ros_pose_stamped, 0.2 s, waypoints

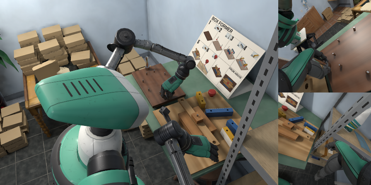R 381 -105 1005, 0 0 -100, 100 0 0, 96, tips 15 -12 123, 21 106 124, 4 106 125, -13 107 122, -28 104 102. L 423 346 843, 0 0 -100, 98 19 0, 14, tips 21 -32 123, 25 -63 126, 4 -58 124, -10 -43 56, -22 -42 51. Base. Camera 165 -477 1743, 9 70 -71, 98 -20 -8
right_pose: {position: {x: 0.3810, y: -0.1045, z: 1.0054}, orientation: {x: -0.707, y: -0.707, z: 0.000, w: 0.000}}
right_gripper: {position: 0.0960}
right_thumb: {thumb_x: 0.0149, thumb_y: -0.0120, thumb_z: 0.1231}
right_index: {index_x: 0.0211, index_y: 0.1057, index_z: 0.1242}
right_middle: {middle_x: 0.0039, middle_y: 0.1062, middle_z: 0.1253}
right_ring: {ring_x: -0.0125, ring_y: 0.1067, ring_z: 0.1216}
right_little: {little_x: -0.0282, little_y: 0.1044, little_z: 0.1022}
left_pose: {position: {x: 0.4229, y: 0.3457, z: 0.8425}, orientation: {x: 0.636, y: 0.772, z: -0.002, w: 0.001}}
left_gripper: {position: 0.0140}
left_thumb: {thumb_x: 0.0211, thumb_y: -0.0318, thumb_z: 0.1235}
left_index: {index_x: 0.0246, index_y: -0.0633, index_z: 0.1260}
left_middle: {middle_x: 0.0042, middle_y: -0.0583, middle_z: 0.1243}
left_ring: {ring_x: -0.0104, ring_y: -0.0429, ring_z: 0.0557}
left_little: {little_x: -0.0218, little_y: -0.0416, little_z: 0.0510}
base: {forward: 0.0000, left: 0.0000, turn_left: 0.000}

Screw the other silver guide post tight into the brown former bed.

right_pose: {position: {x: 0.3809, y: -0.1041, z: 1.0054}, orientation: {x: -0.707, y: -0.707, z: 0.000, w: 0.000}}
right_index: {index_x: 0.0211, index_y: 0.1056, index_z: 0.1243}
right_ring: {ring_x: -0.0126, ring_y: 0.1067, ring_z: 0.1216}
left_pose: {position: {x: 0.4224, y: 0.3477, z: 0.8428}, orientation: {x: 0.639, y: 0.769, z: 0.000, w: -0.003}}
left_gripper: {position: 0.0122}
left_thumb: {thumb_x: 0.0274, thumb_y: -0.0335, thumb_z: 0.1234}
left_index: {index_x: 0.0256, index_y: -0.0633, index_z: 0.1260}
left_middle: {middle_x: 0.0042, middle_y: -0.0593, middle_z: 0.1243}
left_ring: {ring_x: -0.0093, ring_y: -0.0418, ring_z: 0.0558}
left_little: {little_x: -0.0212, little_y: -0.0412, little_z: 0.0515}
